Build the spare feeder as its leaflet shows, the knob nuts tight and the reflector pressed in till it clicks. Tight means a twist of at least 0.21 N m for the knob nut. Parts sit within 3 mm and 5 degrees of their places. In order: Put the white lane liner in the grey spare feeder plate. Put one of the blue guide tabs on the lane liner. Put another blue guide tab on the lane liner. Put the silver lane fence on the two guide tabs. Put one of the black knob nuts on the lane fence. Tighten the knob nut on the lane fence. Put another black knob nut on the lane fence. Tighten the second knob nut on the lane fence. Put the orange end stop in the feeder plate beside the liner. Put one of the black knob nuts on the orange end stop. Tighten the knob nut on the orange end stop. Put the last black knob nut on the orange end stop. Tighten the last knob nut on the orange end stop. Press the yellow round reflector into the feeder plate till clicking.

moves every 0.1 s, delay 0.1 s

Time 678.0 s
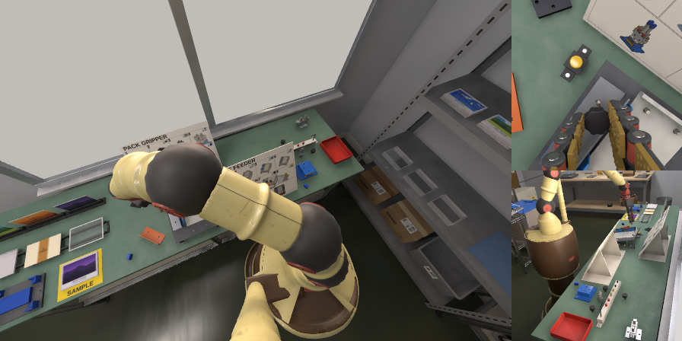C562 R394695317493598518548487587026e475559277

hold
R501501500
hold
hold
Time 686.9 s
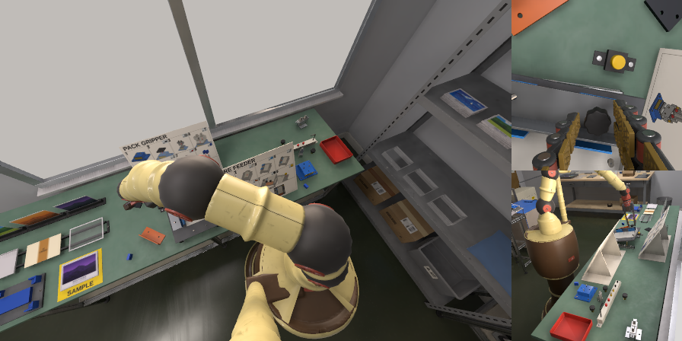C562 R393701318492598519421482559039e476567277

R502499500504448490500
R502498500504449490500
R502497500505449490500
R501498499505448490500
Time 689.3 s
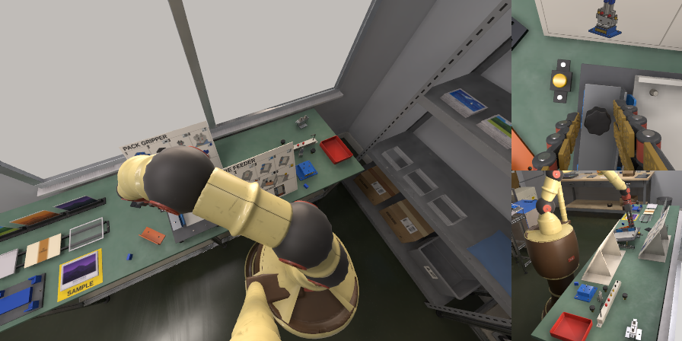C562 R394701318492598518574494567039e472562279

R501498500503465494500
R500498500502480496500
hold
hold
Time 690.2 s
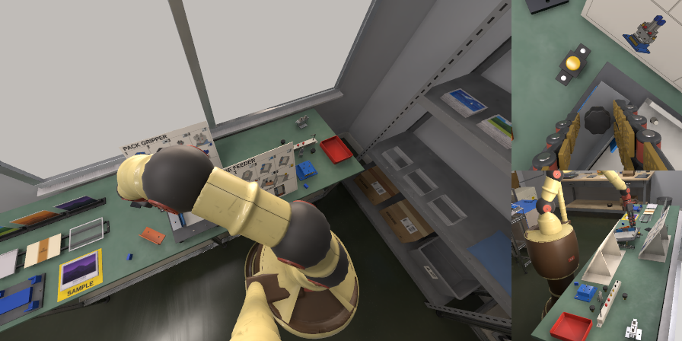C562 R394701318493598518548488587039e472562279

hold
hold
hold
hold
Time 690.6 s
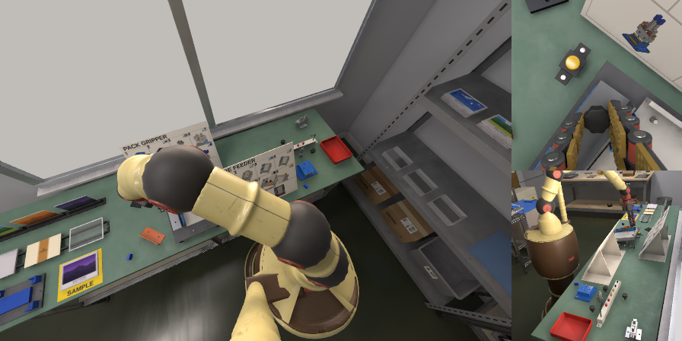C562 R394701318493598518548488587027e472562279

hold
R501498499500502501500
R501498499499513503500
R501498499498527506500
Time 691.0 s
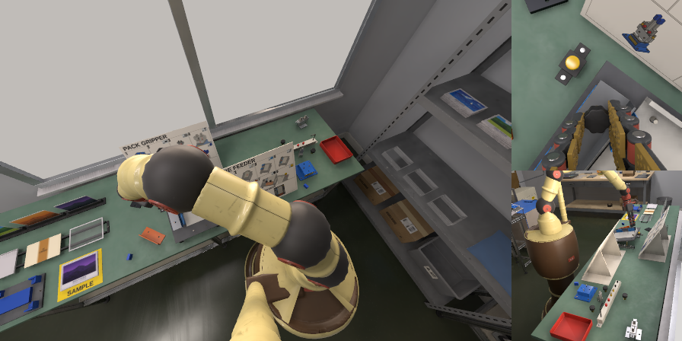C562 R394701318492598518551488585026e472562279

R501498499497539508500
R501498499496547509500
R501498499496551510500
R501498499496551510500
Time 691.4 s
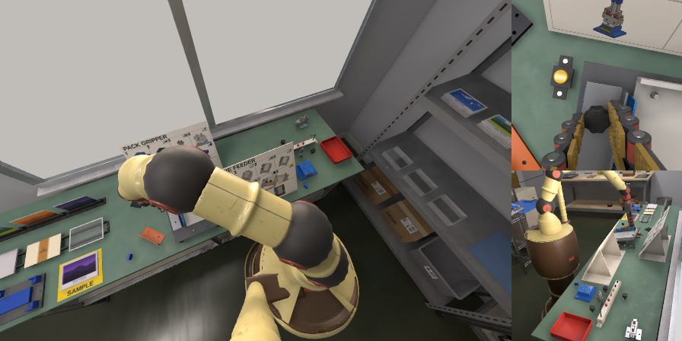C562 R394701318492598518591500542026e473562278

R501498499495551510500
R501498499495552510500
R501498499495552510500
R502498498496552510500
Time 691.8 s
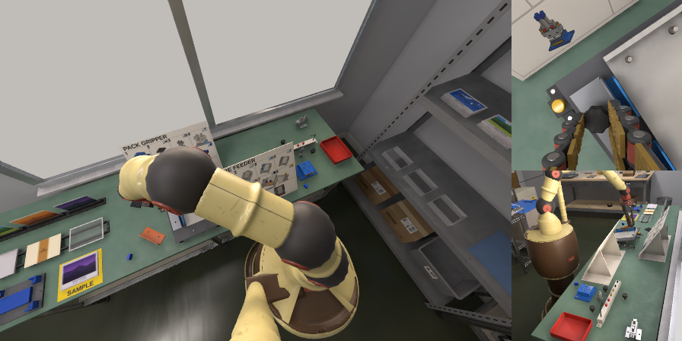C562 R394701318491598518594514468026e473563278

R502498498495552510500
R502498498495551510500
R502498499495551510500
R502498499495552509500
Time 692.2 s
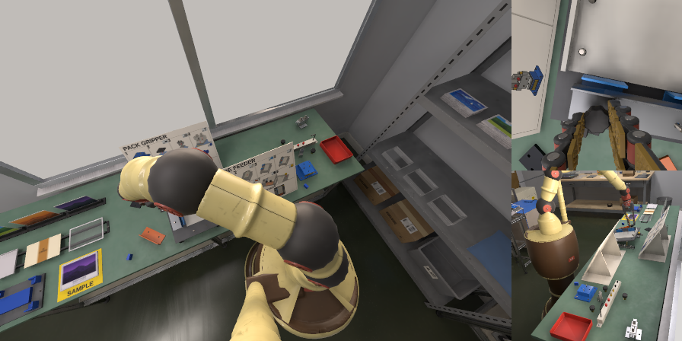C562 R394701318491598519544521413026e474563278

R502498499495552510500
R502499499495551510500
R502499499495551510500
R502499499495552510500
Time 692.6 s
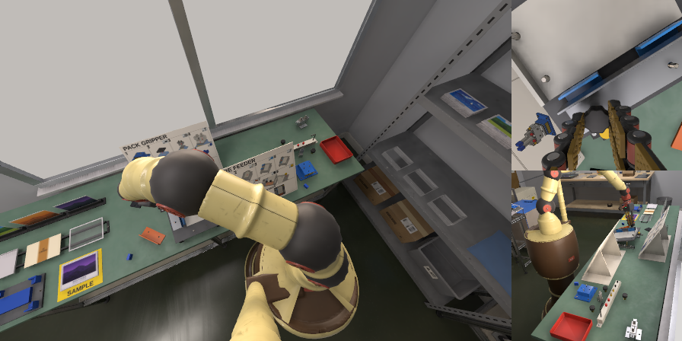C562 R394701318491598520461515409026e474564278

R502499499495552510500
R501498499495552510500
R501498498495551510500
R501499498495551510500
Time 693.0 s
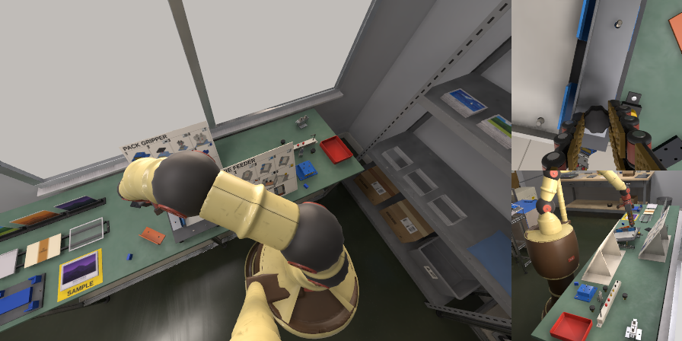C562 R394701319492598520412502453026e475565278

R501499498495552510500
R501499498495552510500
R501499498496551510500
R501499498496551510500
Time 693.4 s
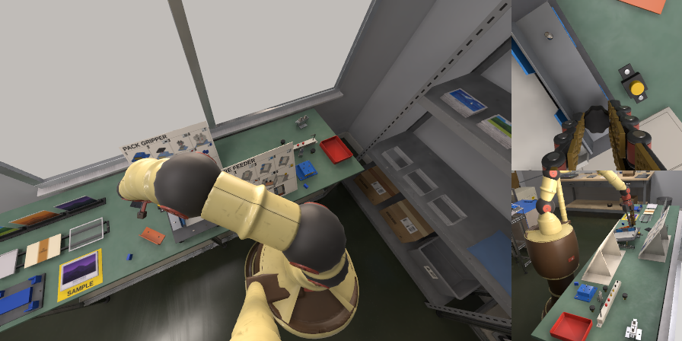C562 R394701318492598519404487526026e475566277

R500499498495552510500
R500499498495551510500
R500498498496544509500
R501498498497534507500
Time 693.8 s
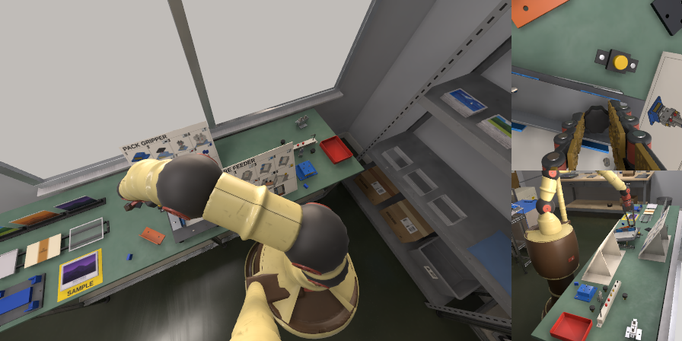C562 R393701318493598519450480584026e475567277

R501498498498520504500
hold
hold
hold
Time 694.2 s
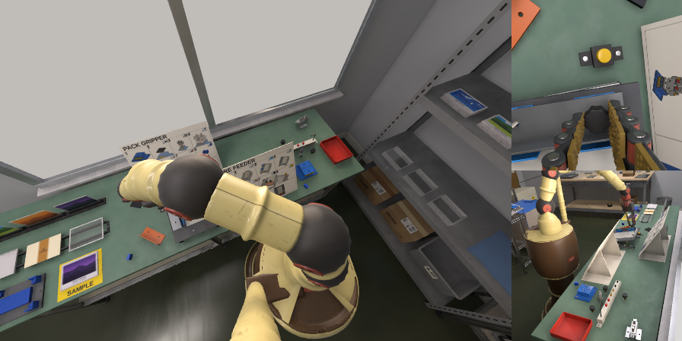C562 R394701318493598519473480594026e476567277

R500498498500500500515
R500498498500500500512
hold
hold
R501498499
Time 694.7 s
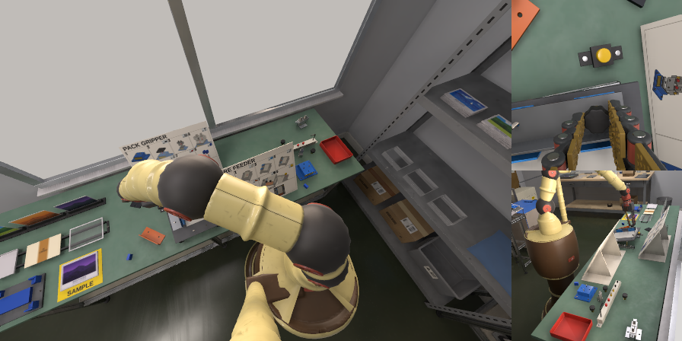C562 R393701318493598519473480594031e475567277

hold
R502497500500495500500
R502495499501488498500
R501495499502476496500
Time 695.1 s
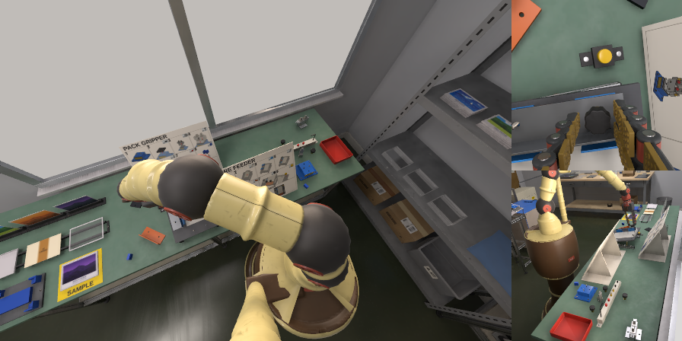C562 R394701318492598519468480593039e476566277

R500496499504460493500
R501498499505450490500
R501498499505447490500
R501498499504446490500
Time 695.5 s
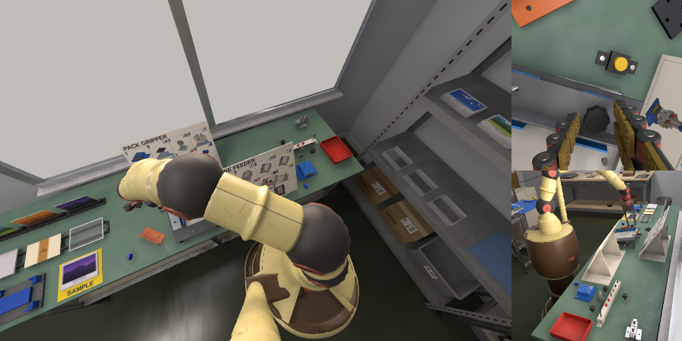C562 R394701318492598520420482557039e476565277

R501497500504446490500
R501498500505447489500
R501498499505447489500
R501498498505446490500
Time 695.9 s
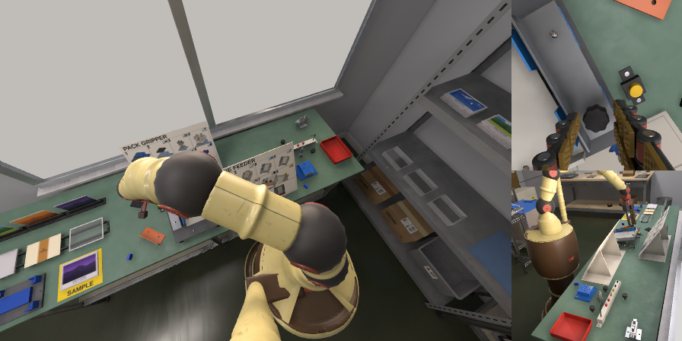C562 R393700318492598520402495483039e475565278

R501498499505446490500
R502497500505446490500
R502498500504447490500
R502499499504447489500
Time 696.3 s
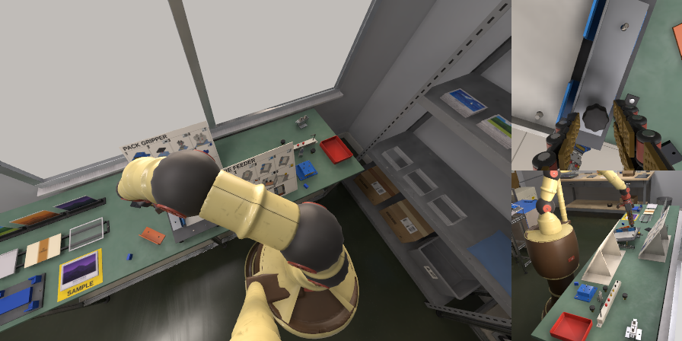C562 R394700318491598519444511418039e475563278

R500498499505446490500
R500498499505446490500
R501498499505447490500
R501498499505447490500
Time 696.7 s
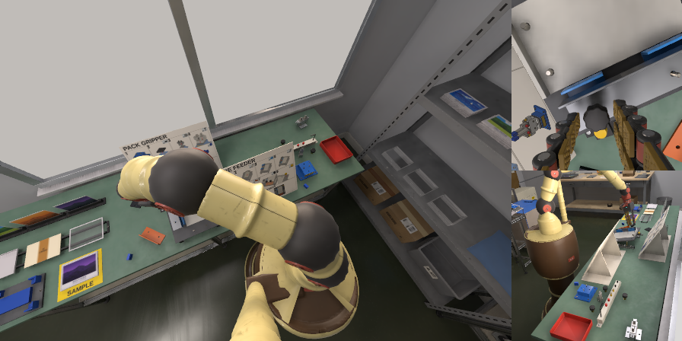C562 R394700318491598519520520404039e474563278

R501498499505446490500
R502499499505446490500
R501498499505446490500
R502498499505446490500
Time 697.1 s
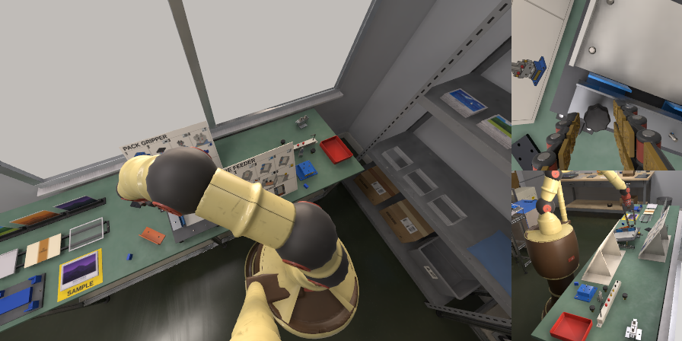C562 R394700318491598518584517449039e473562278

R501497499505447490500
R501497499505447490500
R502499499505446489500
R502499499505446489500
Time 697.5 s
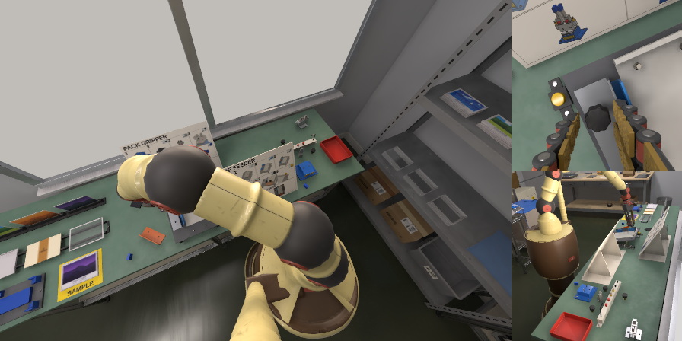C562 R394700318491598518597504524039e473562278

R501498499504447490500
R501498499503454491500
R502501500503468494500
R501501500502482497500
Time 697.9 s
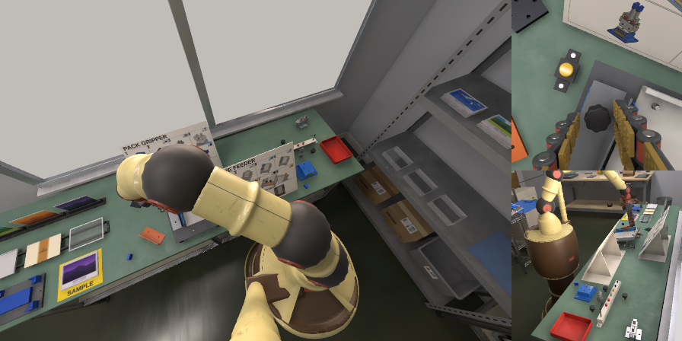C562 R394701318492598518557489581039e472561279

R502500499501492499500
R501498499500498500500
hold
R501498500500501500479
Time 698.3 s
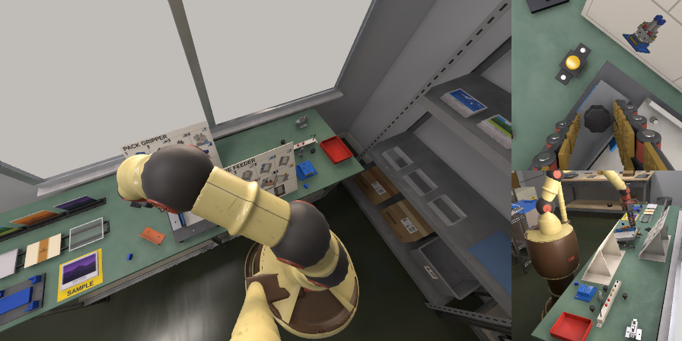C562 R394701318492598518548488587039e472561279

hold
hold
R501498499
hold
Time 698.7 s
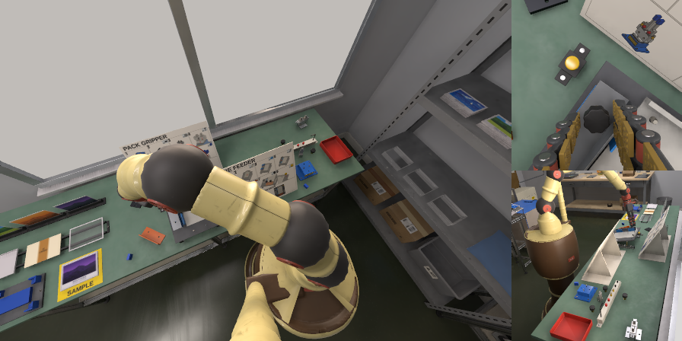C562 R394701318492598518548487587032e472561279

hold
hold
hold
R501498499500507502500
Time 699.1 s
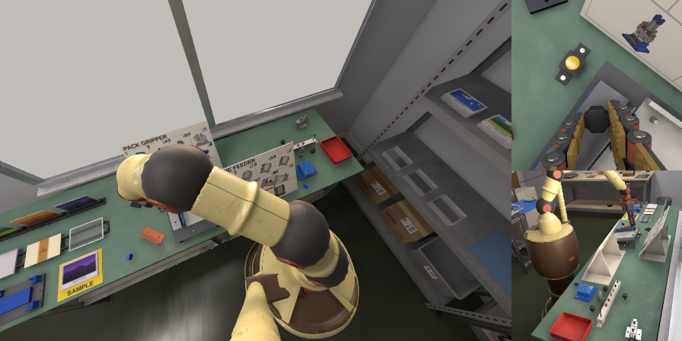C562 R394701318492598518548488587027e472561279

R501498499498519504500
R501498499497533506500
R501497499496543508500
R501497499496549510500
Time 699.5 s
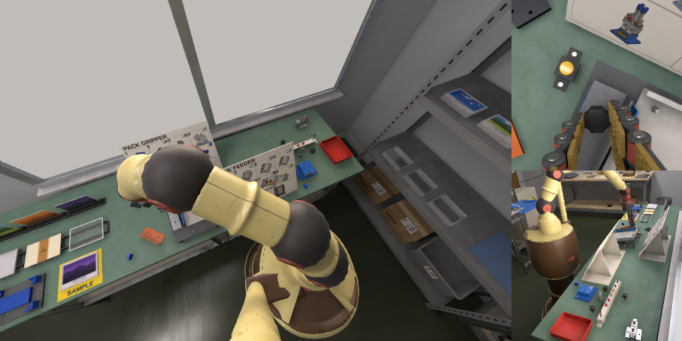C562 R394701318492598518575494565026e472562279

R502497499496551510500
R502497499496552510500
R502497499496552510500
R502497498496552510500
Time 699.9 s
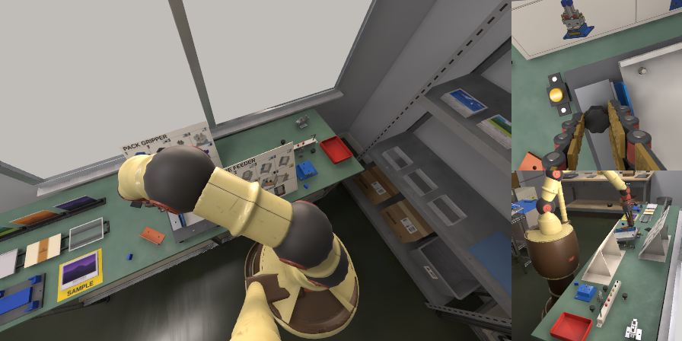C562 R394701318491598518599511487026e473562278

R502497498496552510500
R502497498495552510500
R502497499495551510500
R503497499495551510500
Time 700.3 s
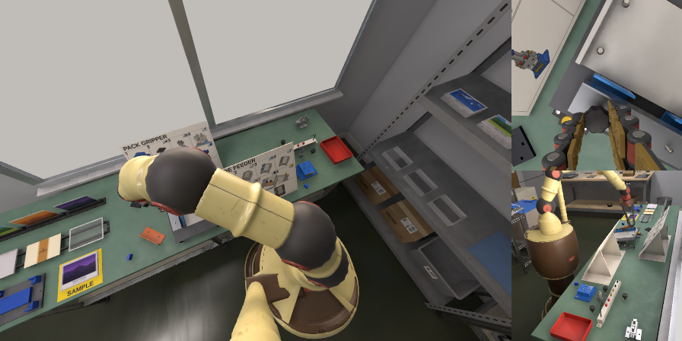C562 R394701318491598519568520429026e474563278

R503497499495552510500
R503497499495552510500
R503497499495552510500
R502497499495552510500
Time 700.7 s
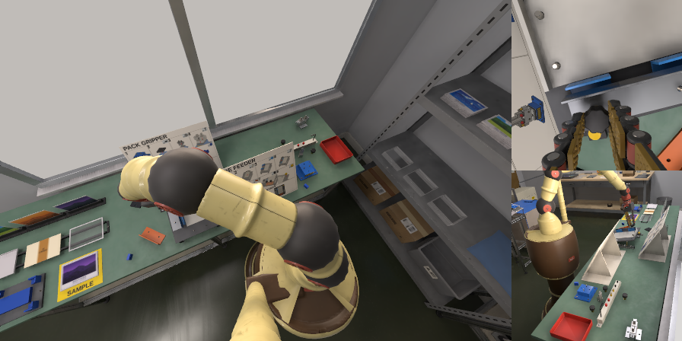C562 R394701318491598519497519402026e475563278

R502497499495551509500
R502497499495551509500
R501497499495552510500
R501497499496552510500
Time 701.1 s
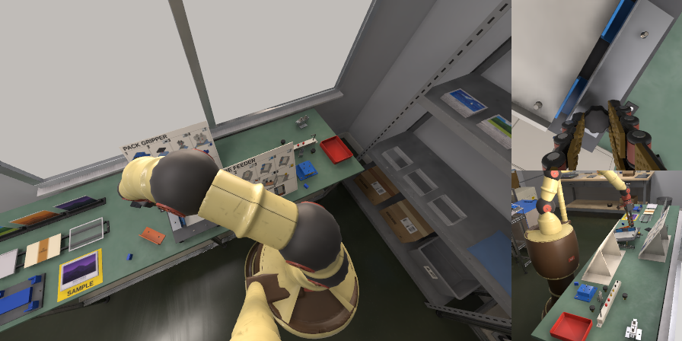C562 R394701318491598519429508430026e475564278

R501497499496552510500
R501497499496552510500
R501497499496551510500
R501497499496551510500
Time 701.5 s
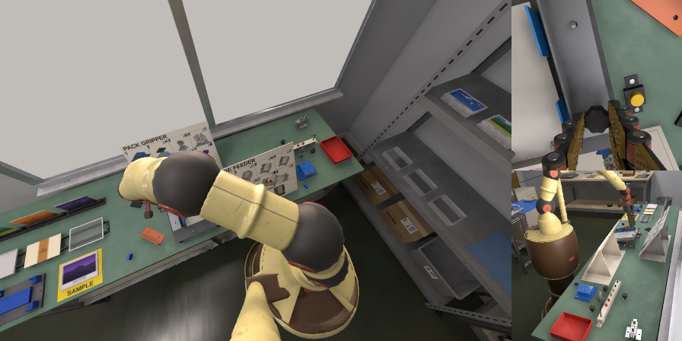C562 R394701318492598519400492498026e475565278

R501497499496552510500
R501497499495552510500
R501497499495552510500
R501497499496547509500
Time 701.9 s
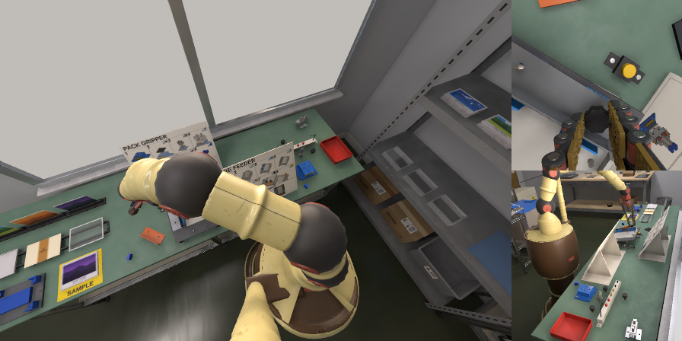C562 R394701318492598519428481567026e476566278

R501497499497540507500
R500497499498527505500
R501497499499513503500
hold
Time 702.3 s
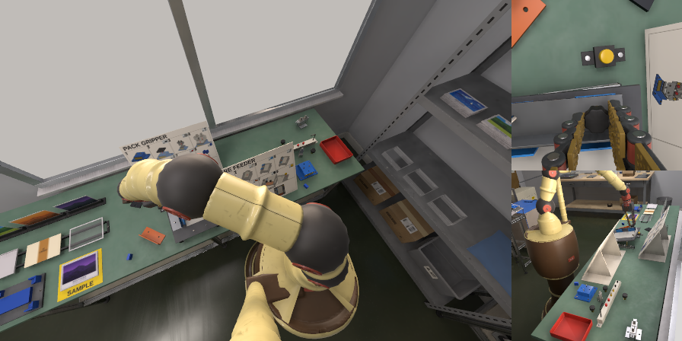C562 R394701318493598519471480594026e476566277

Re498508501
hold
hold
hold
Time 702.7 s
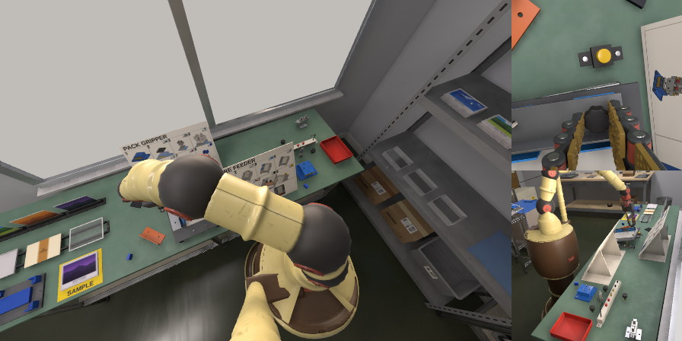C562 R394701318493598519473480594026e476567277

hold
R501497499500500500514
R501497499500500500512
hold
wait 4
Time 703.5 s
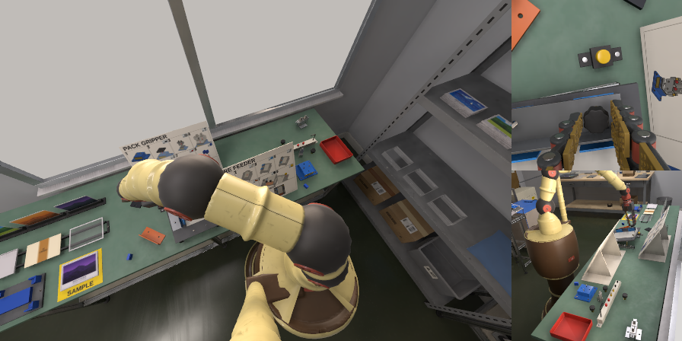C562 R394701318492598519473480594039e476567277

R501499499
R501499499500499500500
R501497499501492499500
R502495499501483497500
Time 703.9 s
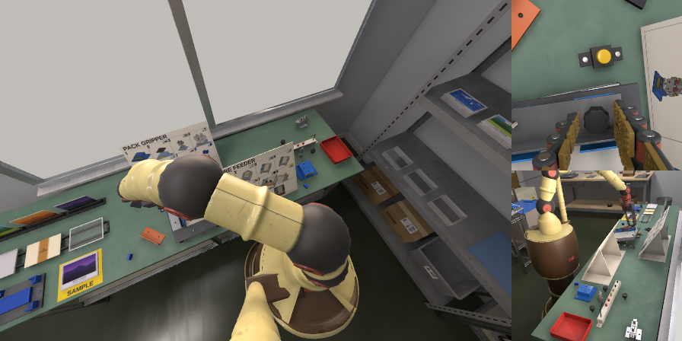C562 R394701318492598519471480593039e476567277

R501495498503468494500
R501497498504454491500
R501498498505448490500
R501498499505447490500
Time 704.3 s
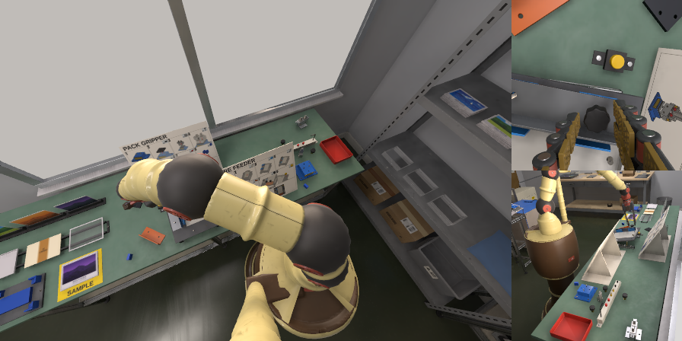C562 R393700318492598519426481565039e476565277

R502498499504446490500
R502498500504446489500
R502499500505446489500
R501500499505446490500
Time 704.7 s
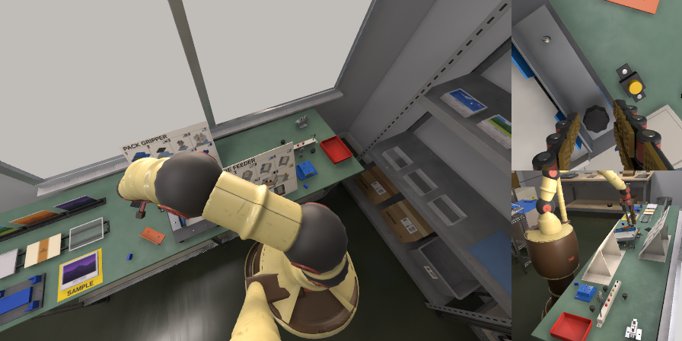C562 R394700318492598519402495482039e475565278

R501499499505447490500
R501498499505447490500
R501497499505446490500
R502498499505446489500
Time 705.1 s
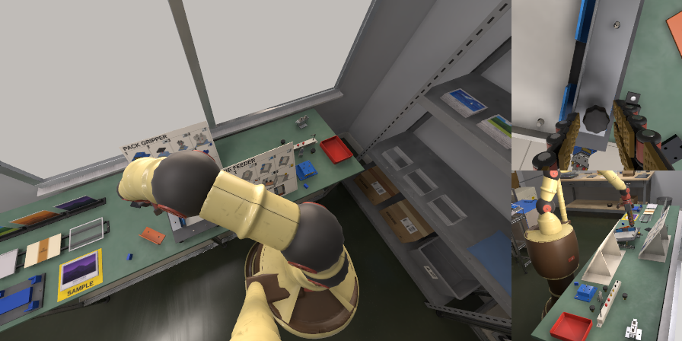C562 R394701318491598520435509424039e475564278

R502498500505447489500
R500498500504447490500
R501498500504446490500
R501498499505446490500
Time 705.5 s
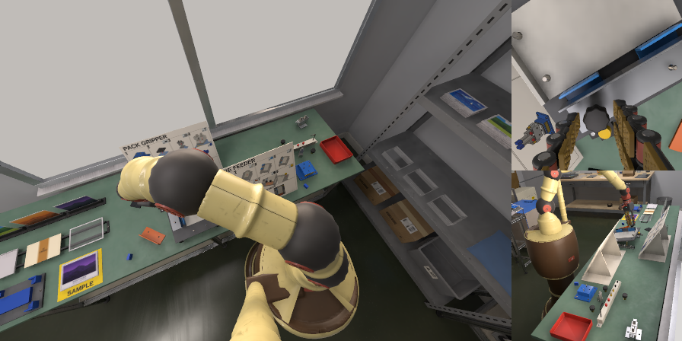C562 R394701318491598519510519402039e474563278

R501498499505446490500
R501498498505447490500
R502498499505447490500
R501498499505446490500
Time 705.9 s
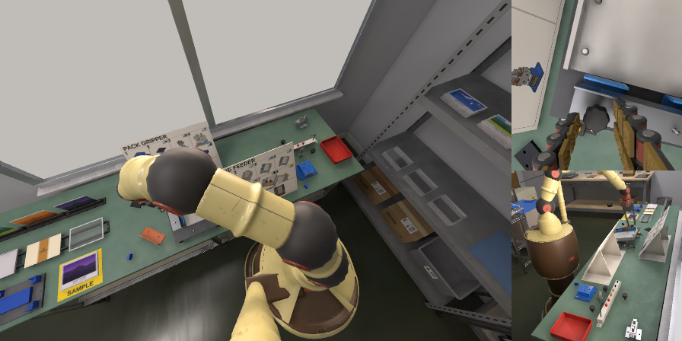C562 R394701318491598518578518440039e473562278

R501498499505446490500
R501498499505447490500
R501498499505447489500
R502498499505446489500
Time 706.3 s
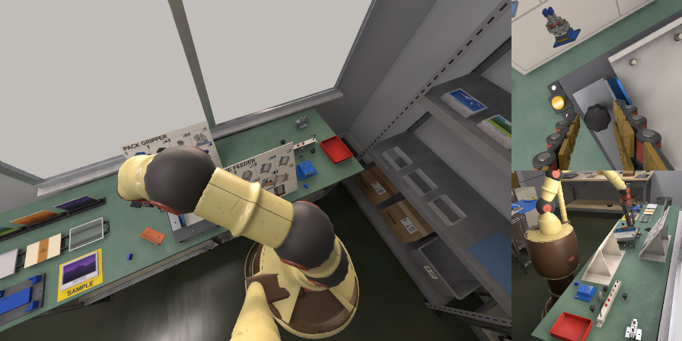C562 R394701318491598518599506514039e473562278

R501497499504446490500
R501497499504449491500
R501499500503461493500
R501501500502475495500
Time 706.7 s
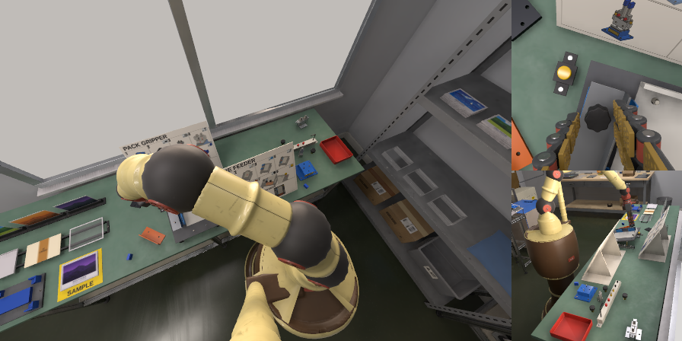C562 R394700318492598518562491578039e472561279

R501500500501488497500
R502499499501496499500
hold
R502498499500500501479
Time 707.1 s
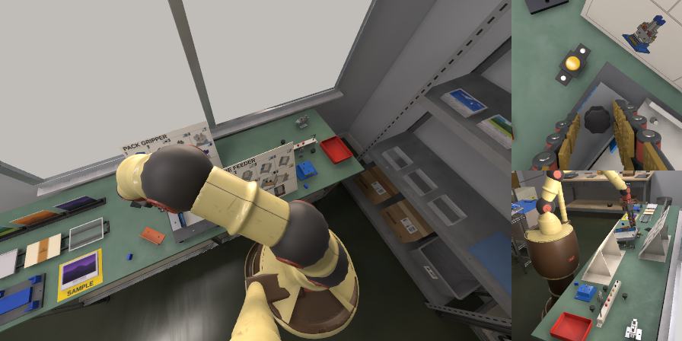C562 R394701318493598518548487587039e472561279

hold
hold
hold
hold
